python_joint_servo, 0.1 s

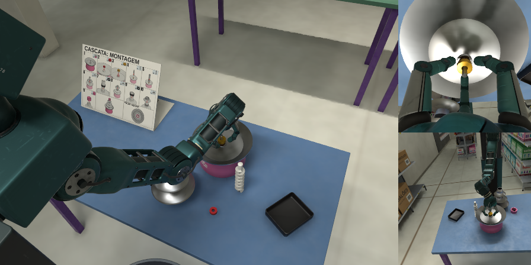R joints 19 37 69 37 -92 114, 587 -109 851, -1 0 -100, -60 -80 1, 43, tips 0 -29 152, 26 15 152, -26 15 152. Torso joints 659. Camera -120 -413 1781, 57 32 -75, 42 -91 -7
arm.servo_j([0.339, 0.650, 1.203, 0.654, -1.608, 1.982])
arm.gripper.move(0.043)
arm.move_thumb(0.000, -0.029, 0.152)
arm.move_index(0.026, 0.015, 0.152)
arm.move_middle(-0.026, 0.015, 0.152)
torso.move(0.659)

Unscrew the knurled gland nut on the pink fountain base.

arm.servo_j([0.299, 0.550, 1.388, 0.448, -1.408, 2.447])
arm.move_thumb(0.000, -0.028, 0.152)
arm.move_middle(-0.027, 0.015, 0.152)
